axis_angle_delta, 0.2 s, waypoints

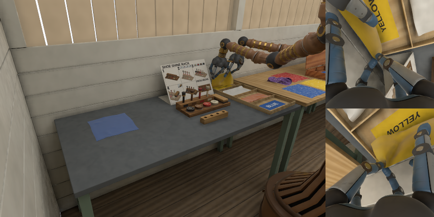R 928 -107 119, 25 1 -97, 93 27 24, 0, tips 0 3 175, 123 0 175, 1 22 175, -123 0 175. L 918 97 118, 24 0 -97, -91 -35 -23, 0, tips 0 -4 177, 128 0 172, -1 -24 175, -35 0 179. Base. Camera -379 1367 640, 79 -45 -42, -50 -86 -1

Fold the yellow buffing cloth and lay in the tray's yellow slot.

right position: -0.2 0.0 -0.1; rotation: 0.05 1.00 -0.05 0.6; thumb: 0.0 0.2 -0.2; index: 0.6 0.0 -0.5; middle: 0.0 -0.4 -0.2; ring: -0.6 0.0 -0.5
left position: -0.2 0.0 -0.1; rotation: 0.19 0.93 0.30 0.1; gripper: 0.1; thumb: 0.0 -0.4 -0.2; index: 0.1 0.0 -0.1; middle: 0.1 0.6 -0.3; ring: -0.1 0.0 0.0
base: 0.0 0.0 0.0
